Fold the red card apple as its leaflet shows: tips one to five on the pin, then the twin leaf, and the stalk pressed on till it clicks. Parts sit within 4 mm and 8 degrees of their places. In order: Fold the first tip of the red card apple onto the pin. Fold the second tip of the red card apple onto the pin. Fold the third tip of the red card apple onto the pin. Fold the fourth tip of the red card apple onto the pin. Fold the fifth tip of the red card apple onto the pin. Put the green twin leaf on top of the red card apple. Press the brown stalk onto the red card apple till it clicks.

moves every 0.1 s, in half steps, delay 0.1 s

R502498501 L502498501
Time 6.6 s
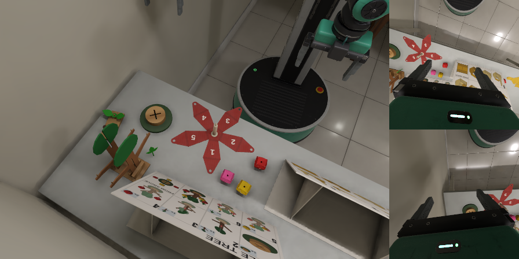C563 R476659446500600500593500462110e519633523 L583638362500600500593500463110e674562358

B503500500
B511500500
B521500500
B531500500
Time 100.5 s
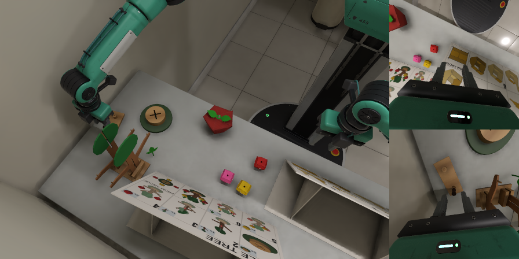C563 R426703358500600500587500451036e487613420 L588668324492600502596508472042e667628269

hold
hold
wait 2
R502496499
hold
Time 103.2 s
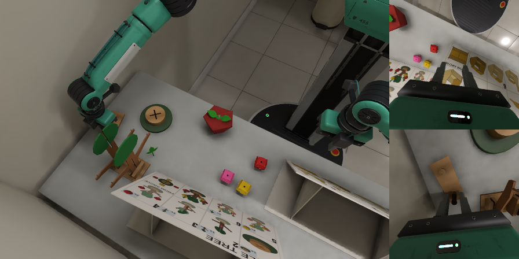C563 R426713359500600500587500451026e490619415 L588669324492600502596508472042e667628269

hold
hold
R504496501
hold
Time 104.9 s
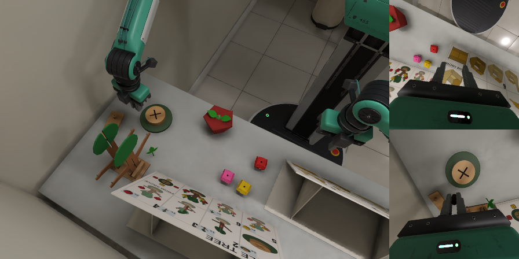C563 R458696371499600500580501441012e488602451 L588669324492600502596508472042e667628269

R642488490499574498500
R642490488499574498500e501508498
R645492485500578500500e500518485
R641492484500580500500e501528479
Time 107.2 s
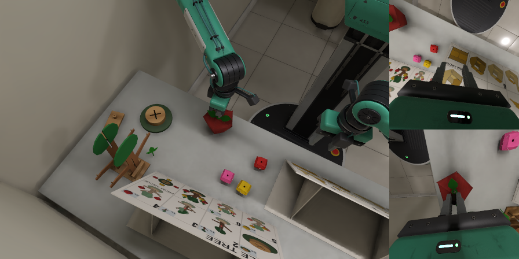C563 R524695365500600501461500408012e490614448 L588669324492600502596508472042e666628269

R502516499498500499500
R502516499
R502512501
R502510501
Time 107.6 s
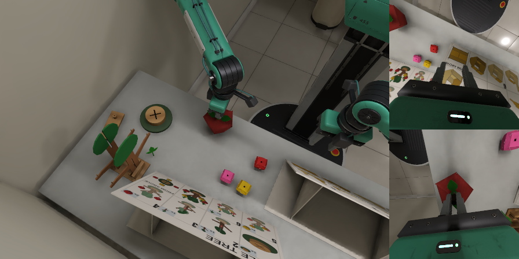C563 R524698365501600500461500408012e491615448 L588669324492600502596508472042e666628269

R502510499
R502510499
R502510501
R502508501
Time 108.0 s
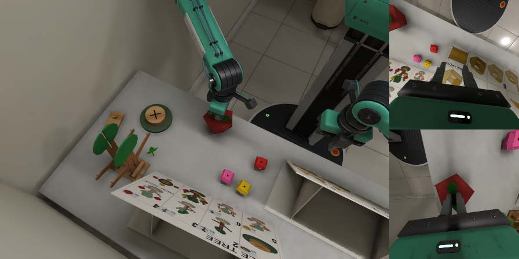C563 R524700365501600499461500408012e491616448 L588669324492600502596508472042e666628269

R502512501
hold
R501512502
hold
hold
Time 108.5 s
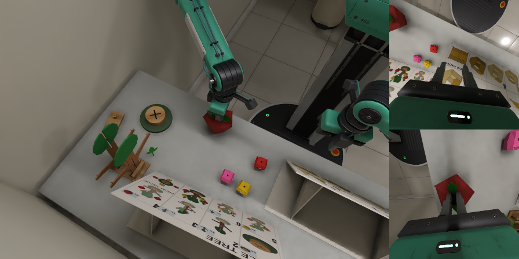C563 R524701365500600499461500408012e491616447 L588669324492600502596509472042e666628269

R502502501
R502494501
R501488502
R502486501
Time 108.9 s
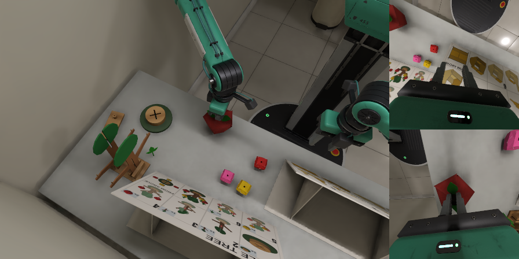C563 R524700365500600500461500408011e491616448 L588669324492600502596508472042e666628269

R504488501
hold
R502498501
hold
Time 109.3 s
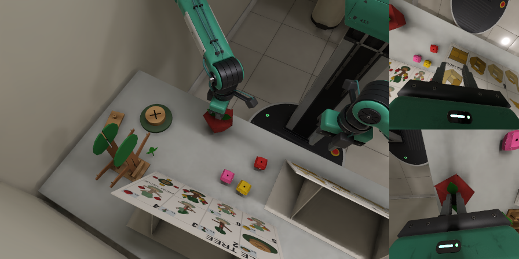C563 R524699365500600500461500408011e491616448 L588668324492600502596509472042e666628269

hold
hold
R502502499
R502508499
R502508501
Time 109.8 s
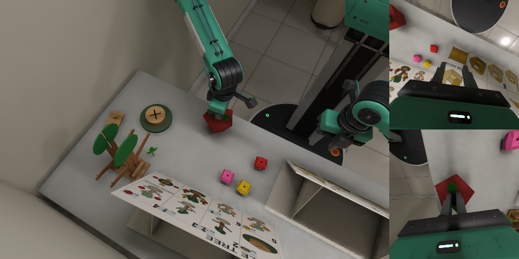C563 R524699365500600500461500408011e491616448 L588669324492600502596508472042e666628269

R502504501
hold
hold
hold
R502498499501500502516
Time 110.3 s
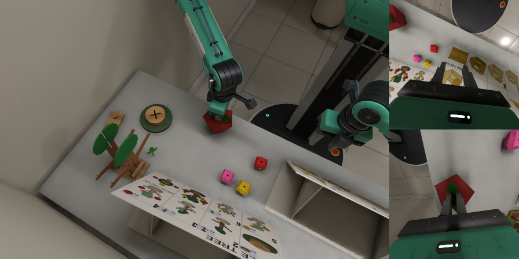C563 R524701365500600500461500408011e491616448 L588669324492600502596508472042e666628269

hold
R502498501500500500500
hold
R502486501500500500532
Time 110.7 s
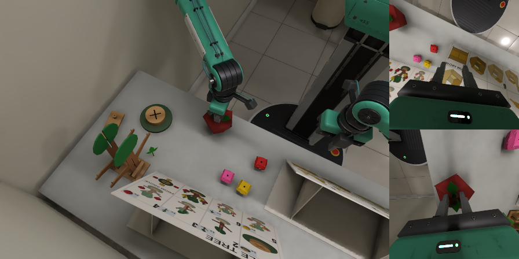C563 R524701365500600500461500408027e491616448 L588669324492600502596508472042e666628269

R502464499
R500440494e489474497
R499422488
R493418475
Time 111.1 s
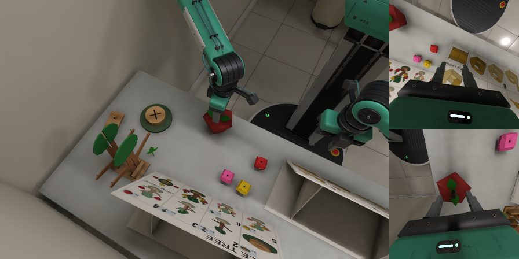C563 R523691364500600500461500408059e490613448 L588669324492600502596508472042e666628269

R486422462
R484438457
R487462460
R493482473
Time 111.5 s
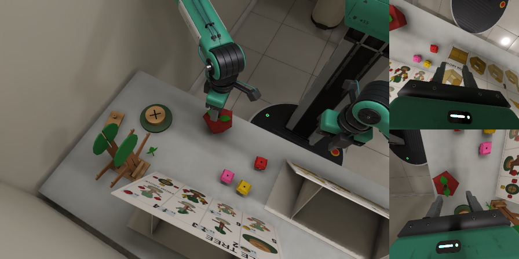C563 R520677356500600500461500408059e488610444 L588669324492600502596508472042e666628269

R497492488
R501496498
hold
hold
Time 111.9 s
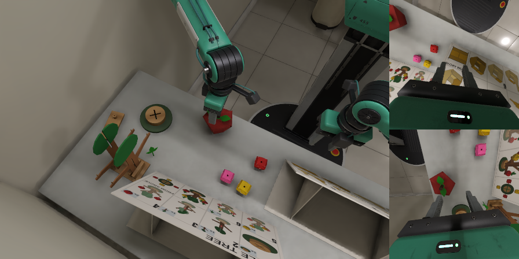C563 R519676354500600500461500408059e488610441 L588669324492600502596508472042e666628269

hold
hold
hold
hold
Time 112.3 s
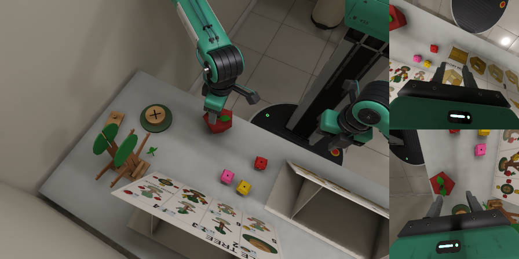C563 R519676354500600500461500408059e487610441 L588669324492600502596508472042e666628269

hold
hold
hold
hold
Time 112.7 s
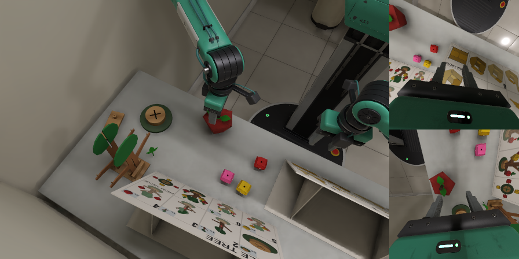C563 R519676354500600500461500408059e487610441 L588669324492600502596508472042e666628269

done
